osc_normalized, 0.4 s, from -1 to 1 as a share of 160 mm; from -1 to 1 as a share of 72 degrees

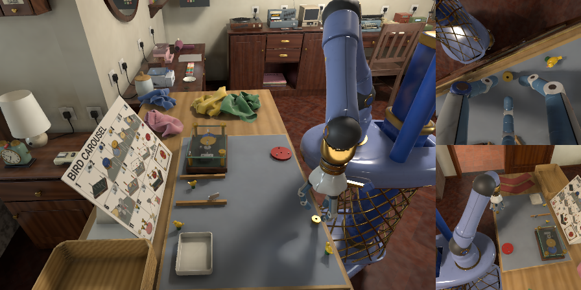R 280 364 70, 0 0 -100, 81 59 0, 42, tips 0 -29 146, 25 15 146, -25 15 146. Base. Camera 556 849 648, 0 -81 -58, -100 2 -3

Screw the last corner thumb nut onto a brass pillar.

[0.007, -0.011, -0.187, 0.000, 0.000, 0.000, 0.41, 0.000, 0.000, 0.000, 0.000, 0.000, 0.000, 0.000, 0.000, 0.000, 0.000, 0.000, 0.000]
